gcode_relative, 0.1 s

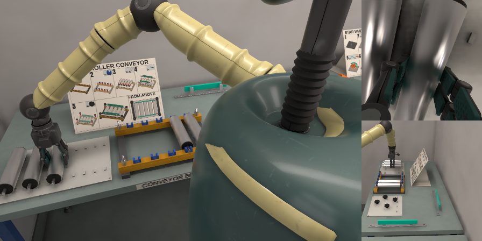R 786 140 32, 0 0 -100, -54 -84 0, 49. Base. Camera -18 331 659, 55 -62 -56, -75 -66 -2

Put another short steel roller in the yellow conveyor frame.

G91 G1 X0.3 Y-0.8 Z-0.2 A0.1 B-0.4 C0.0 S39.3
